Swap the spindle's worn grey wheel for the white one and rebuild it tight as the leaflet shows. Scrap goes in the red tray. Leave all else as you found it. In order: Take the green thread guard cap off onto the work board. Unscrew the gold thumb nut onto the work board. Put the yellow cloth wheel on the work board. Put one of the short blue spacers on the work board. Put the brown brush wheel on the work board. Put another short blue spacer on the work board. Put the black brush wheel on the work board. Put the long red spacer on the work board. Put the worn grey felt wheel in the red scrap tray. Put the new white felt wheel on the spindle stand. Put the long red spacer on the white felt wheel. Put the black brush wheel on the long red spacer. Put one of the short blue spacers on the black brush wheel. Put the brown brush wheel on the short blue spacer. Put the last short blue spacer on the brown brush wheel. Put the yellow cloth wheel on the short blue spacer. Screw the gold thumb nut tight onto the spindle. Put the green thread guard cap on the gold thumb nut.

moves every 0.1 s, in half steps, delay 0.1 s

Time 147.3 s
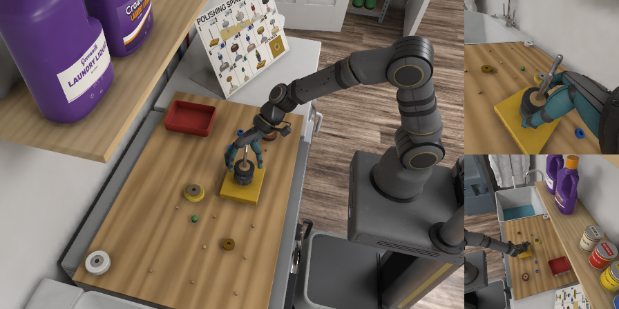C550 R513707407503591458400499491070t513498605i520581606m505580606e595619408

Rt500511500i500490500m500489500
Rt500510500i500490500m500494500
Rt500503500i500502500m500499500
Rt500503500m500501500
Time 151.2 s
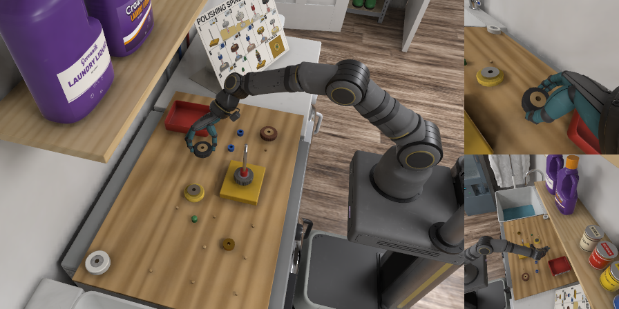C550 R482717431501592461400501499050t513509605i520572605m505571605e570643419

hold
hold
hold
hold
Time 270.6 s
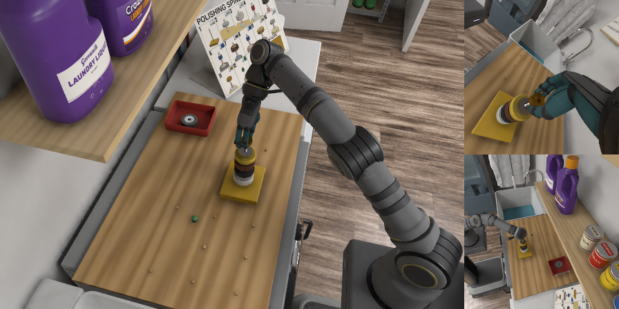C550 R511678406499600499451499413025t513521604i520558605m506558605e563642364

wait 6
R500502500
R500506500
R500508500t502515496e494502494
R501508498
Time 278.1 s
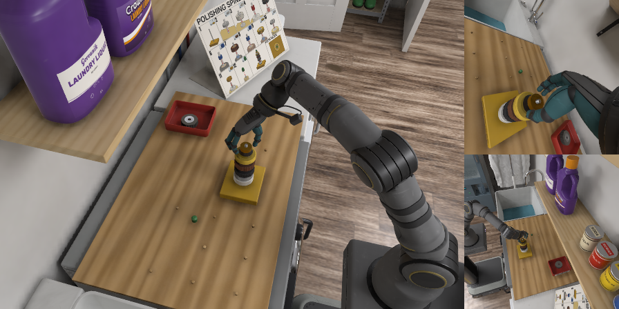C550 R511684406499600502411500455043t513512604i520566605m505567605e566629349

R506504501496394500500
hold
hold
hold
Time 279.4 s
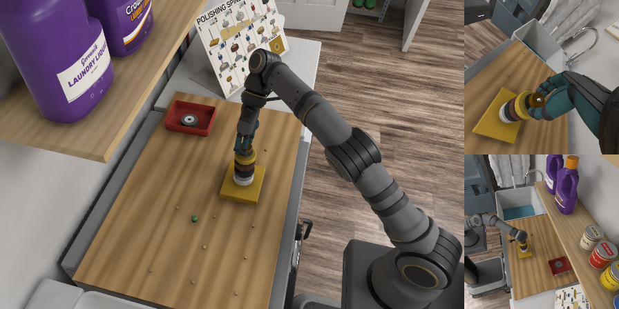C550 R511685406499600499452499412030t513518604i520560605m505560605e562642363

R500498500500602500500t501505499i500499500m500497499
R501498498500624500500t501511498i499496499m500495498
R501498498500632500500t502513497i499495499m500494498
R502496496500636500500t503514496i499494498m500494498e553426397
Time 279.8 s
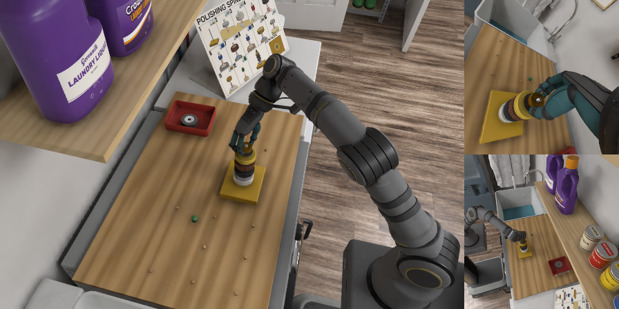C550 R511685407499600500417499443026t511519604i520559605m505558605e565631352

R502496496500638500500t504515496
R502496496499638502500
R502498496499638502500e535468407
R499500497502638501500i499493499
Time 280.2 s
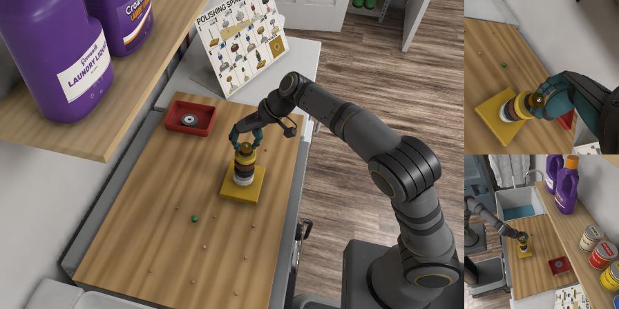C550 R513685407500600501401500515025t511521604i520558605m506558605e573621337

R499498497502638501500t504512497m499492498e448530384
R496496498504638502500
R496494498504638500500
R495494497504638500500
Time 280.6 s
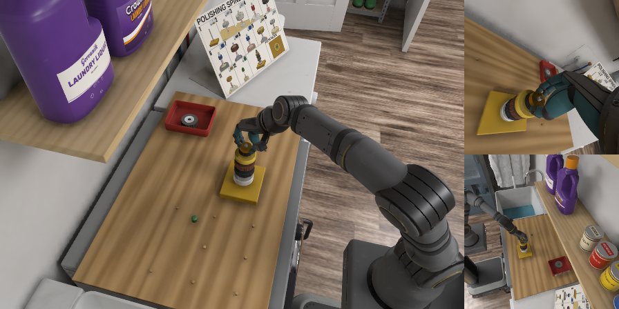C550 R514685406500600499438501579025t512522604i520560605m505558605e569623321

R495496497505638498500
R495496497504640497500
R496496498504640497500
R498498499502640496500e433596580
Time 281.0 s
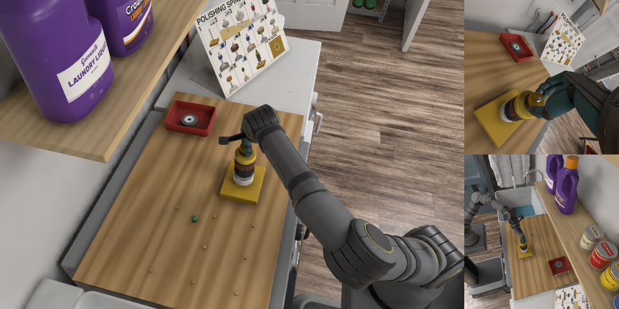C550 R514685405500600500508500600025t512521604i520559605m505558605e551643310

R498498499502640496500
R497498501501640498500
R499498502499632497500
R500498500499598497500
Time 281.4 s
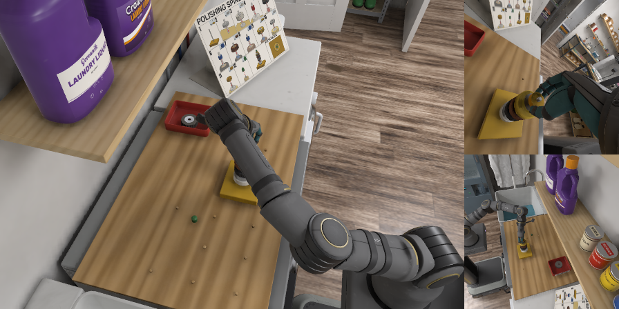C550 R513685404500600500574500567025t512521604i520559605m505558606e542655324

hold
R503498499499524497500
hold
hold
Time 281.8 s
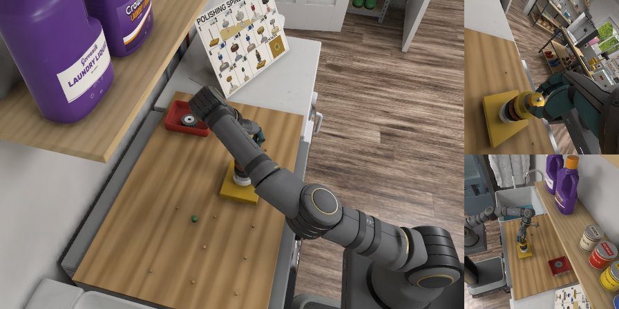C550 R513685403501600500595499531025t512521604i520559605m505558606e542658340

hold
R500498500498498499500t502508499i499495499m500496498
R499500502500490500500t501503500i500498500m500499500
R499500502500464500500t500499500i500501500m500501500
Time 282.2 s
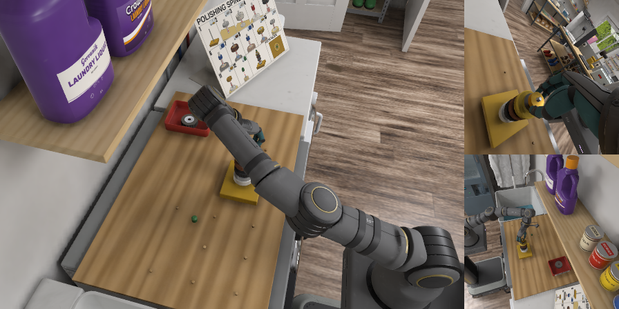C550 R513685403501600500595499530025t512521604i520559605m505557606e542658341

R500500500500434500500i500501500m500501500e490494407
R500500500500400500500t500498500i500502500m500502500
R500498500501376498500t500498500i500502500m500502500
R500498500503360499500t500494500i500505500m500507500
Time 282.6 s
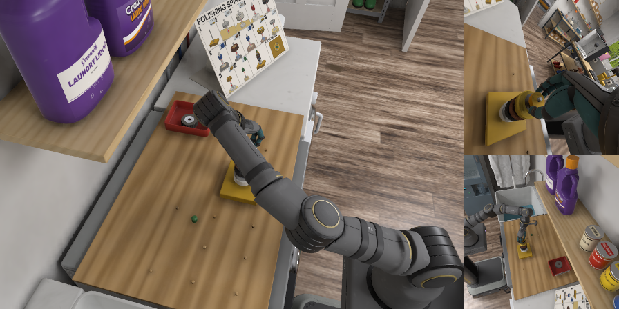C550 R513685404501600499583500556029t512519604i520561606m504560606e541657330

R503498499503354499500t500493500i500506500m501508499e555426389
R504502500503350499500
R504502500503350499500m501502499
R504504500503350499500
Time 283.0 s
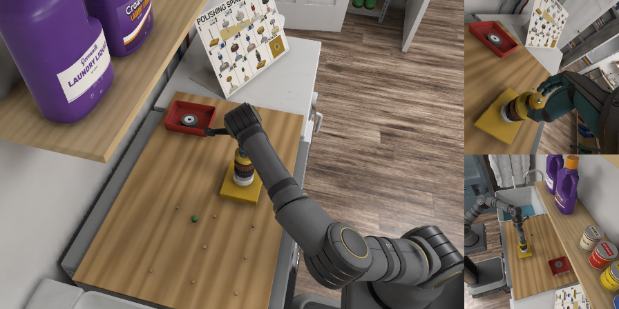C550 R513684404500600499521501598042t512513604i520566606m505568605e548646312

R503506499503350499500m500499500
R502506501502352501500e636380614
R500500500503352504500
R499492502503350504500
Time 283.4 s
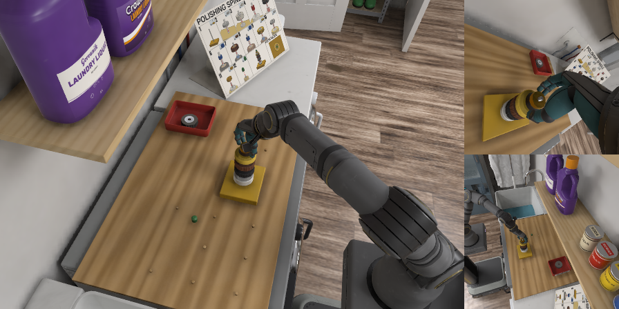C550 R514686405502600499443502582043t512512604i520567606m505567605e567624319

R497486501503348506500e515498604
R496486503502348505500e473528599
R496490503499348506500e448550602
R499496502497350505500e443570610
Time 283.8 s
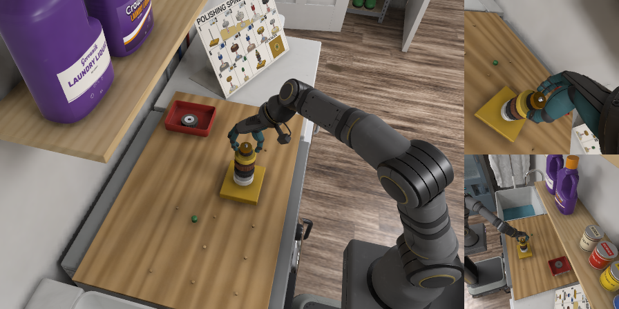C550 R513685406501600501401501515043t512511604i520567606m505567605e573621337

R502500501495350504500
R502502501495350502500
R504502500496356500500
R506504501496394500500
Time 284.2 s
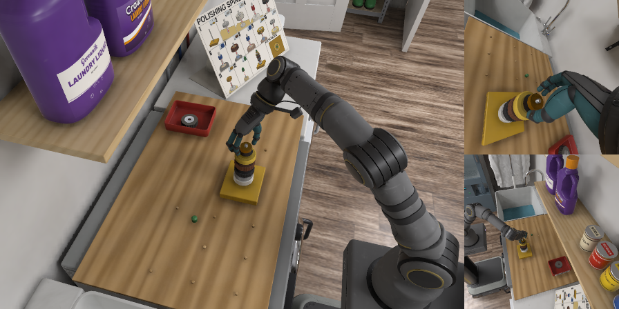C550 R511684406499600502421500438043t512511604i520567606m505567605e565632353

hold
hold
hold
hold
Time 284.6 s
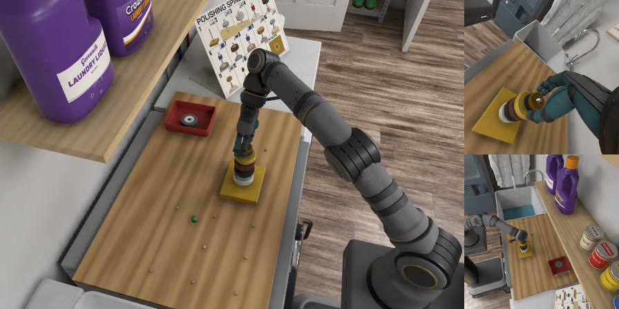C550 R511685406498600500457499410043t512511604i520567606m505567605e562643364

hold
Rt501503500i500497500m500497500
R498500499500504500500t501509500i500491500m500492500
R498500499500508500500t501502500i500499500m500499500
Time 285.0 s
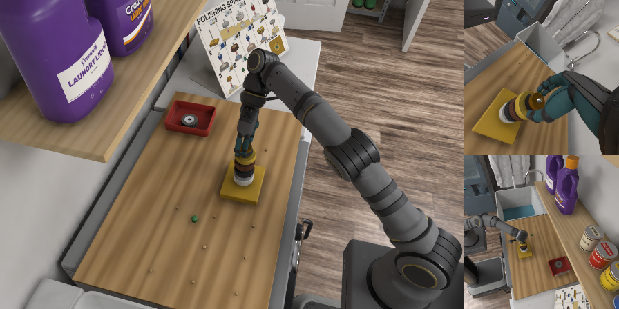C550 R511685406499600499457499410041t512513604i520566606m505566605e562644364

R500500500500514500500t500508499i500496499m500497499
R500500500500524500500t500502500i500495500m500497500
R500500500500540500500t500504500i500494500
R498498499500572500500t500498500m500496500e513440443
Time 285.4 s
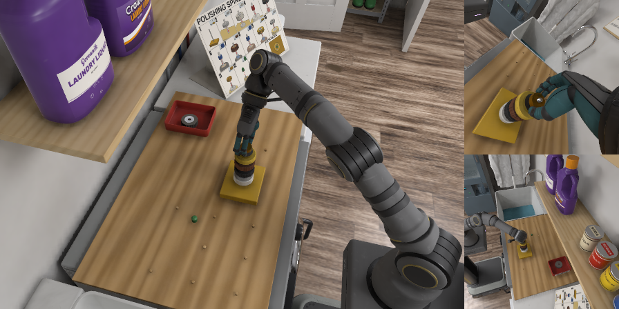C550 R511685406499600499449499414029t513518604i520560606m505561605e562642363

R498498499500602500500t500502500m500499500
R500498500500622500500t501508499i500496499m500498499
R503498499500632500500t501513497i499494498m500497498
R503498499500636500500t502515497i499494498m500496499
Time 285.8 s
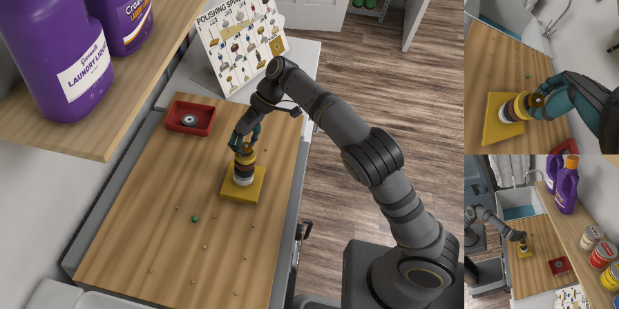C550 R511685406499600500413499451027t512518604i520557606m505558605e565631353

R501498498500638500500t502515496i499493498m500496499e557438401
R501498498500638500500t503515496m500495499
R501498498500638500500t504516496i499491498m500493498
R500500500502638501500e501492402
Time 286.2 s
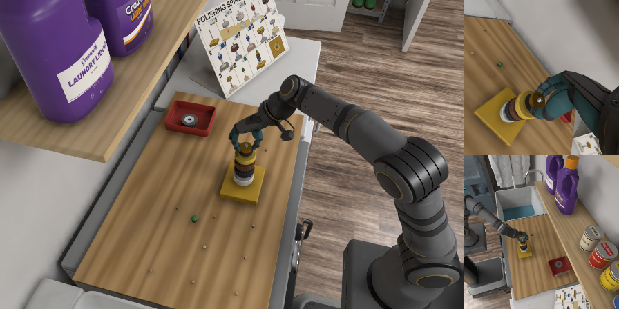C550 R513685406500600500403500524025t510521604i520557605m505558605e574621337

R500500500502638501500t505514497i498490498
R500498500504638502500
R498494499504638500500e380606379
R498494499504638500500
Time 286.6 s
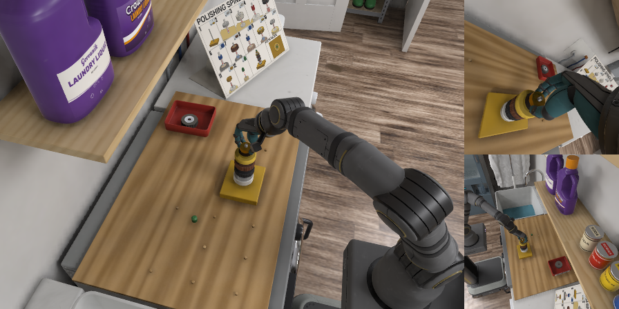C550 R514685406500600499446501584025t513521604i521558606m505558604e570622322

R496496498505638498500
R496496498504640497500
R498498499504640497500t501513496m500494498
R497498501502640496500t502515496
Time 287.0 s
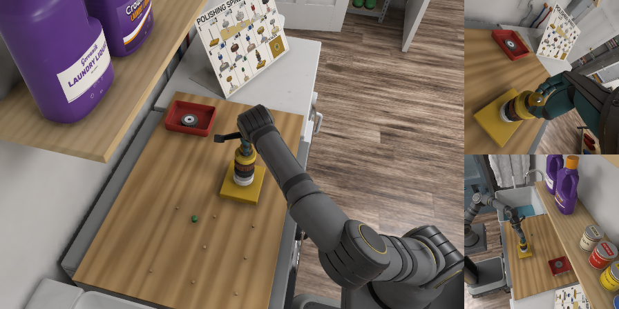C550 R514685405500600500518500598025t512521604i520558606m505558605e551642310

R497498501502638496500t502514496
R500498500501638498500
R500500500501632498500t504514497
R503498499499598497500
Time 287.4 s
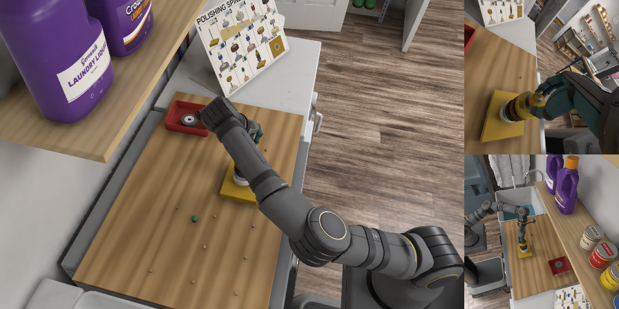C550 R513685404500600500580500559025t510521604i520558606m505559605e542655325

hold
hold
Rt504512497i499491497
Rt503507498i499495498m500497499
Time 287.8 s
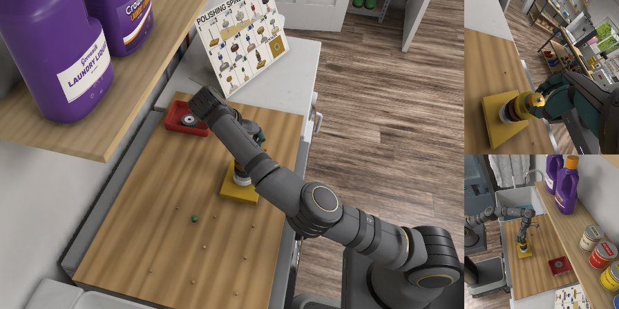C550 R513685403501600500595499530025t512520604i520557606m505558605e542657340

R500498500t503507499
Rt503509498i498493498m500496499
Rt503510498
Rt502508499i499494499m500497499
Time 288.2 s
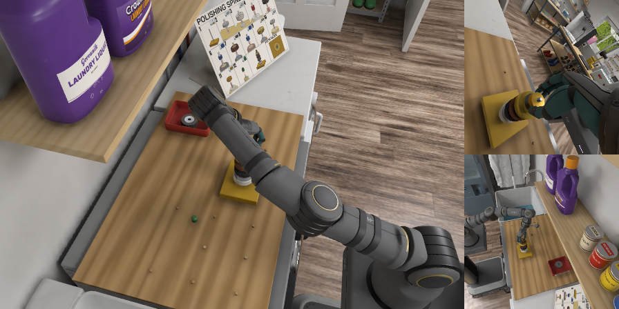C550 R513685403501600500595499530026t512520604i520558605m505558605e543657341

R500498500500498500500t501503500i500498500m500499500
R500498500500490500500t500499500i500501500m500501500
R500500500500464500500t500498500i500501500m500501500e490500444
R500500500500434500500t500498500i500502500m500502500
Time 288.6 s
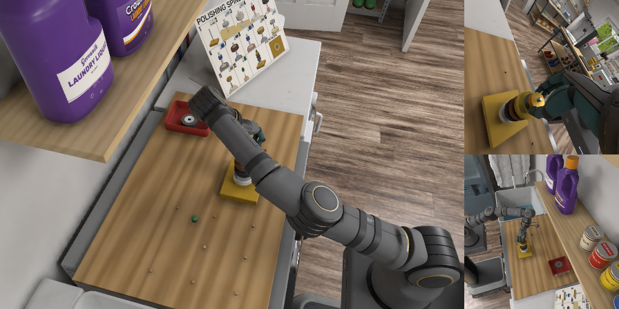C550 R513685403501600499595499531027t512519605i520559606m505559605e543657340

R500498500500402500500t500498500i500502500m500503500
R500498500502378501500t500495500i500506500m500506500
R503498499503364499500t500494500i500507500m500507500e537446367
R503500499503356499500i500505500m500504500
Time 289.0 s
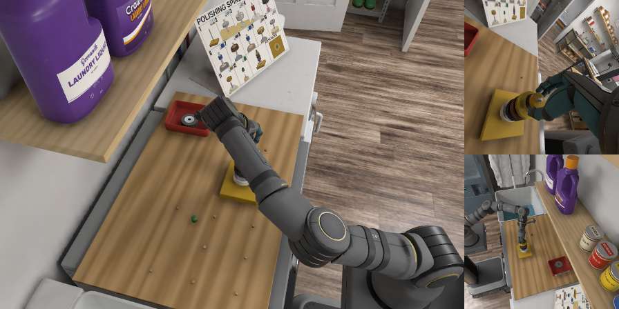C550 R513685404500600499566500575036t512515605i520563606m505564605e542654324

R504500500503354499500m500502500
R504502500503354499500e594380467
R504502500503354499500
R503506499503354499500
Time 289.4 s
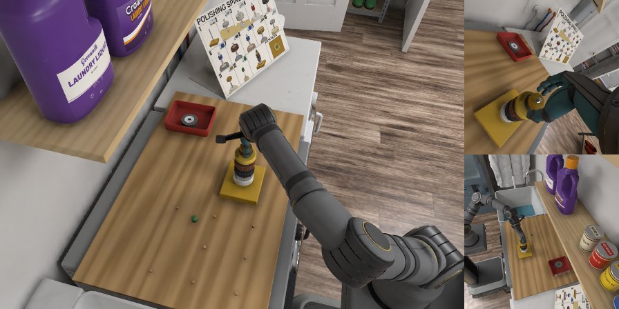C550 R514685405500600500492500600042t512512605i520567606m505567605e552640311

R500506500502354501500
R500500500501354503500e617414627
R497492501503354504500
R497484501503352506500
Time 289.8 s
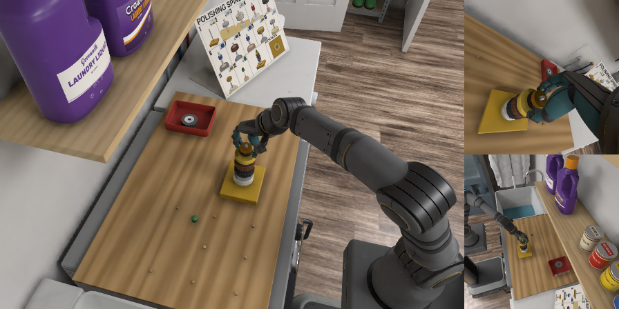C550 R514687406502600499424502565043t512512605i520567606m505567605e572621324

R497486501502352505500
R496490503499352506500e455546598
R498496504497352505500e441566602
R499500502495352504500
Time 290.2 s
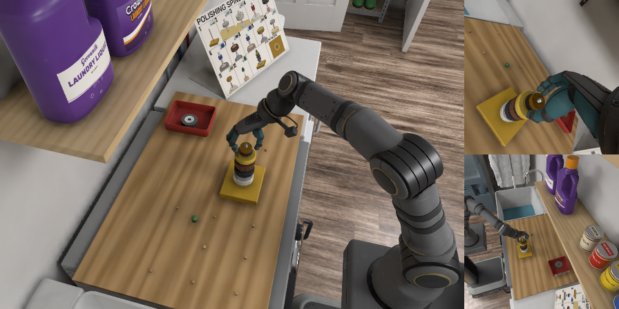C550 R512685406501600502400501491043t512512605i520567606m505567605e573621340

R502502501496352503500
R504502500496360500500
R506502501496398500500
R507502499496440500500
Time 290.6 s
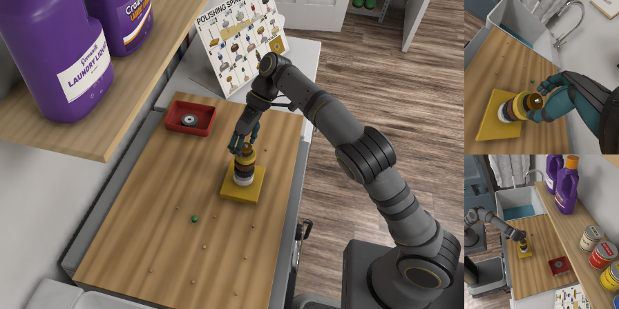C550 R511685406499600501436500423043t512512605i520567606m505567605e564634356

hold
hold
hold
hold
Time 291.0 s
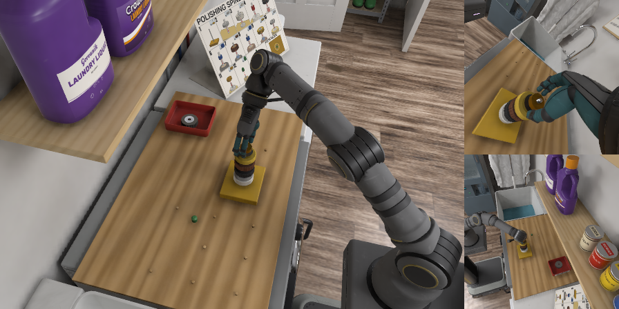C550 R511685406498600499451499413043t512512605i520567606m505567605e563641362

R500502500500502500500t500504500i500497500m500497500
R499502502500506500500t500506500i500495500m500491500
R499500502500510500500i500495500m500495500
R499498502500514500500t500505500i500494500m500495500
R500498500500524500500t500505500i500494500m500496500
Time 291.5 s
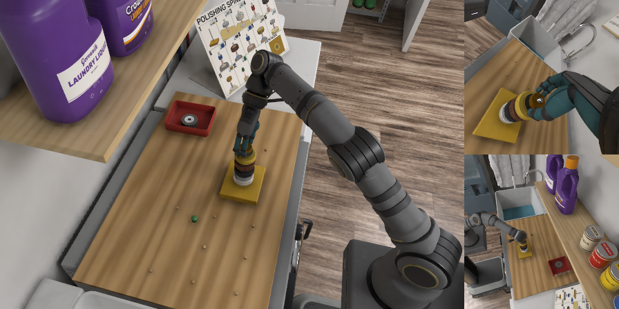C550 R511685406499600499449499414033t512516605i520563606m505561605e563640362

R500500500500540500500
R500498500500574500500t501504499i499498499m500498499e517442441
R500498500500608500500t502510497i499496498m500495498
R500498500500634500500t502516496i499493498m500493497
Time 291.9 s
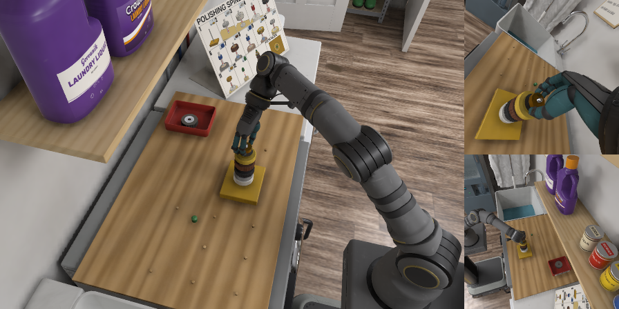C550 R511685406499600500433499426027t512519605i520558606m505559606e564636358

R503498499500644500500
R503498499500648500500t502516496i499492499m499493498
R503498499500650500500t503516496e560446400
R501498498500650500500
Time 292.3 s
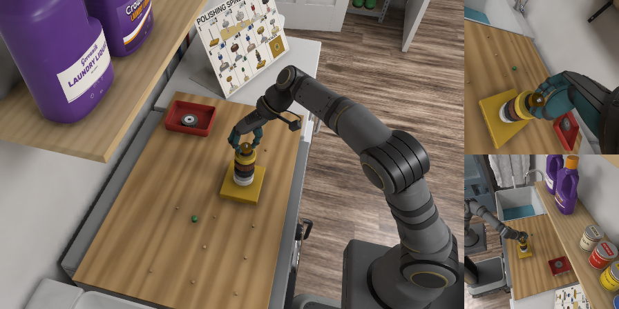C550 R512685407500600501400500492025t511520604i521557605m505558605e572623342

R500500500500650500500i498492498e501492395
R500500500502650501500
R499498502504650500500
R497494501506650501500
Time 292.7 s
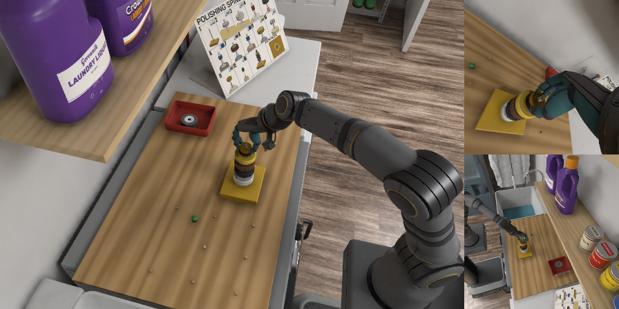C550 R514686406501600499426502567024t512522604i520559606m504558605e574620327

R497494501507650499500e362644407
R496494500505650498500
R497496501504650497500
R497498501504652497500
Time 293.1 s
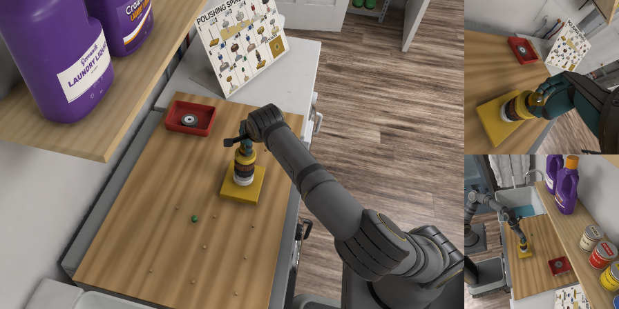C550 R514685405500600499498501600024t513521604i520558606m504558605e554638311

R499500502502652496500t501513497m501493498
R499500502502652496500t502512497i499493498m501494498
R500500500500644496500t503510498m501494498
R502500501500606496500t504509498i499494499m500495498
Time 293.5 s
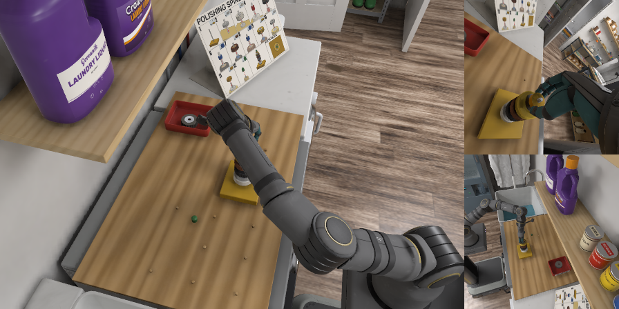C550 R513685404499600500572500569025t510521604i520558606m505559606e543653323

R503500499t504508499
Rm500494498
Rt504508498i499495498
Rt504508498m500495498
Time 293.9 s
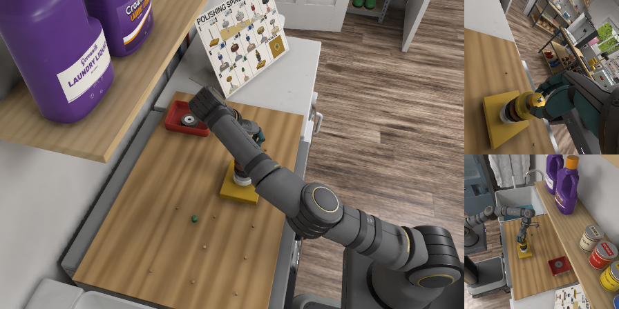C550 R513685404501600501595499531025t511520605i520558606m505558605e542657340

Rt503507499i499496499m500496499
Rt502505499i499497499m500497499
R500500500500498500500t500502500i500499500m500499500
R500500500500490500500t499500500i500501500m500501500e494506485
